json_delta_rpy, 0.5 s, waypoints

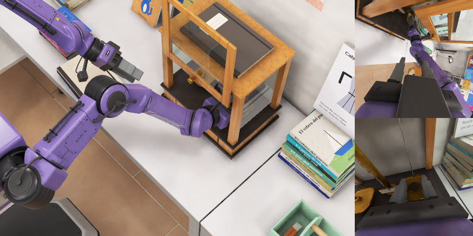R 746 -331 144, 92 -6 -39, -7 -100 0, 39. L 502 -130 325, 40 -75 -53, 0 -57 82, 45. Camera -64 -925 1725, 34 37 -86, 73 -69 -1

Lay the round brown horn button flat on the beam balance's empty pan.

{"right": {"position": {"x": -128.3, "y": 8.7, "z": 13.5}, "rotation": {"roll": 4.8, "pitch": -7.9, "yaw": -2.7}}, "left": {"position": {"x": -0.2, "y": 0.1, "z": -0.1}}}
